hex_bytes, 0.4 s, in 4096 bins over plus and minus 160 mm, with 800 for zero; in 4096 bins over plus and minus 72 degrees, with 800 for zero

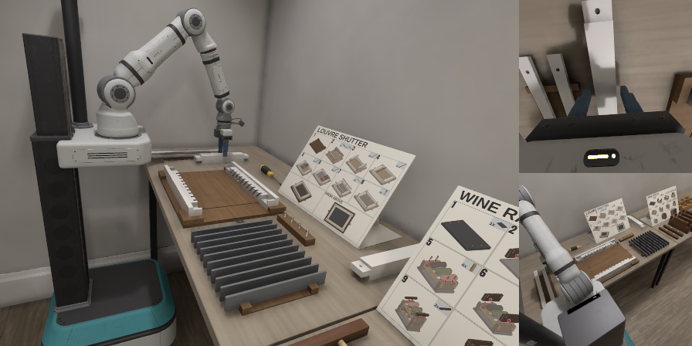R -144 396 1438, 0 100 0, 45 0 -89, 55. Base. Camera 445, 3 32 95, 100 -9 0

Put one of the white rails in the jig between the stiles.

7FF80B9047FA7FB7F9806800800800
